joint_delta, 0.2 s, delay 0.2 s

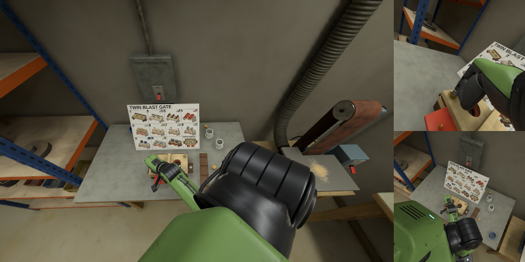R joints -12 -6 108 -40 0, 478 -114 90, 33 8 -94, 94 -5 33, 0, tips 21 44 80, 17 50 125, 6 43 75, -10 40 66. Torso joints 890. Base. Head -49 52. Camera 101 -57 778, 41 -47 -78, -75 -66 0

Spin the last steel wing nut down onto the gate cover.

R473513524507511500t501501501i499501500m500500500r500500500 B500500500
